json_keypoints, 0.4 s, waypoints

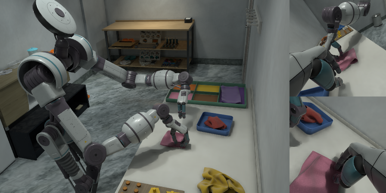R 712 12 26, -7 1 -100, 99 -9 -7, 15, tips 21 42 153, 30 76 154, 6 78 154. L 714 216 98, 0 -18 -98, -3 98 -18, 14, tips 21 -41 153, 30 -75 154, 6 -75 155. Base. Camera 842 -1306 1024, -21 87 -45, 98 20 -7
{"right": {"points": [720.2, 11.2, 146.0, 694.0, 13.7, 27.6, 729.2, 10.6, 25.0], "thumb": [21.4, 41.5, 152.6], "index": [29.7, 76.3, 154.4], "middle": [6.0, 78.3, 154.1]}, "left": {"points": [713.2, 237.2, 216.1, 713.0, 232.6, 95.0, 714.1, 199.1, 101.0], "thumb": [21.0, -40.7, 153.5], "index": [29.5, -74.9, 154.5], "middle": [5.8, -75.5, 154.8]}, "base": [0.0, 0.0, 0.000]}

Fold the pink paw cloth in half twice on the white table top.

{"right": {"points": [722.9, 11.1, 146.2, 692.6, 13.9, 28.2, 734.2, 10.4, 24.9], "thumb": [21.1, 36.7, 153.4], "index": [29.7, 78.7, 155.2], "middle": [6.0, 79.0, 154.7]}, "left": {"points": [713.5, 237.1, 216.4, 713.3, 232.5, 95.2, 714.4, 199.1, 101.3], "thumb": [21.1, -40.7, 153.5], "index": [29.5, -74.8, 154.5]}, "base": [0.0, -0.1, 0.000]}
